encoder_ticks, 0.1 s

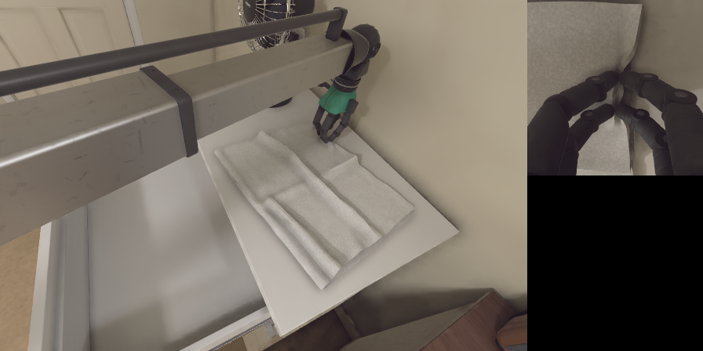R joints 72 312 314 0 -89 14, 402 -1052 187, 0 -1 -100, 7 -100 1, 0, tips 19 -4 148, 18 11 148, -18 7 147, -18 -9 148. Torso joints 794. Camera 13 -608 602, 55 -37 -75, -43 -89 12
2862,312,314,2047,1032,2212,0,19,-4,148,18,11,148,-18,7,147,-18,-9,148,794

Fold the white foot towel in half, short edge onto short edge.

2862,310,313,2048,1032,2211,0,19,8,143,18,-8,140,-18,-9,140,-18,8,140,794
